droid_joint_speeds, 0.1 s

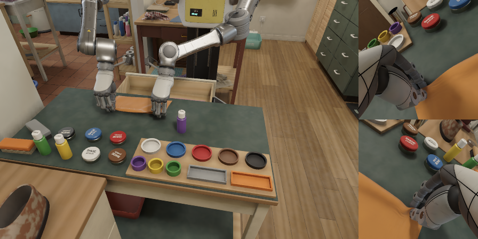R joints 86 56 -113 63 -77 27 -153, 784 -324 818, -3 5 -100, 100 -2 -3, 0, tips 18 44 133, 25 61 135, 6 60 135, -11 57 131. L joints 81 8 -84 55 51 -60 77, 788 -129 818, -3 -5 -100, -100 2 3, 0, tips 17 -44 133, 24 -59 135, 6 -61 135, -11 -57 131. Torso joints 651. Base. Camera 1506 62 1376, -77 -11 -63, -15 99 0

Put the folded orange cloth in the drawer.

[0.02, 0.02, 0.00, 0.03, -0.01, 0.01, 0.01, 1.00, 0.000, 0.000, 0.000, 0.000, 0.000, 0.000, 0.000, 0.000, 0.000, 0.000, 0.000, 0.000, 0.01, 0.03, 0.01, 0.05, -0.01, -0.02, 0.02, 1.00, 0.000, 0.000, 0.000, 0.000, 0.000, 0.000, 0.000, 0.000, 0.000, 0.000, 0.000, 0.000, 0.000, 0.000, 0.000, 0.00]
